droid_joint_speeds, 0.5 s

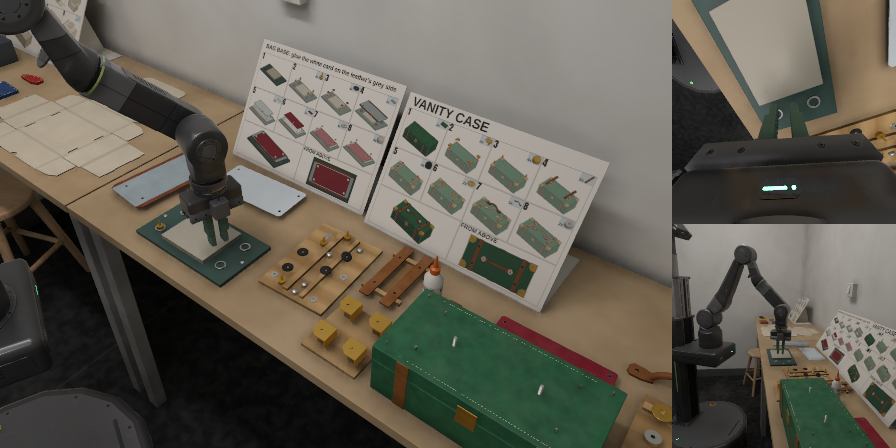R joints -1 40 93 0 47 84, 528 -53 61, 0 0 -100, 99 13 0, 16. Torso joints 426. Base. Camera 312 -955 834, 37 68 -64, 88 -48 0

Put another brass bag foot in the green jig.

[0.36, 0.24, -0.50, -0.01, 0.25, 0.08, 0.86, 0.000, 0.000, 0.000, 0.000]
